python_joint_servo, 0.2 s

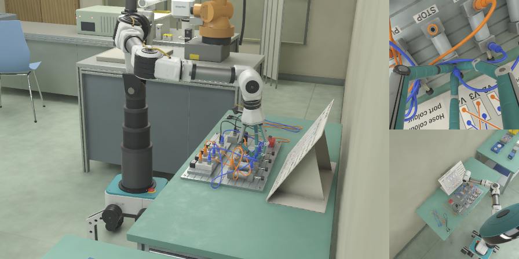R joints 76 65 -79 79 89 -77 -13, 622 -517 74, 12 12 -99, 89 43 16, 5, tips 0 -7 197, 9 5 199, -8 6 198. Torso joints 342. Base. Camera 684 -2142 787, -17 92 -36, 98 19 3
arm.servo_j([1.328, 1.127, -1.373, 1.373, 1.547, -1.343, -0.235])
arm.gripper.move(0.005)
arm.move_thumb(0.000, -0.007, 0.197)
arm.move_index(0.009, 0.005, 0.199)
arm.move_middle(-0.008, 0.006, 0.198)
torso.move(0.342)
base.move(0.000, 0.000, 0.000)

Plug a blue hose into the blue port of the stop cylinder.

arm.servo_j([1.314, 1.120, -1.381, 1.363, 1.546, -1.331, -0.238])
arm.gripper.move(0.018)
arm.move_thumb(0.000, 0.009, 0.191)
arm.move_index(-0.016, -0.009, 0.187)
arm.move_middle(0.016, -0.009, 0.187)
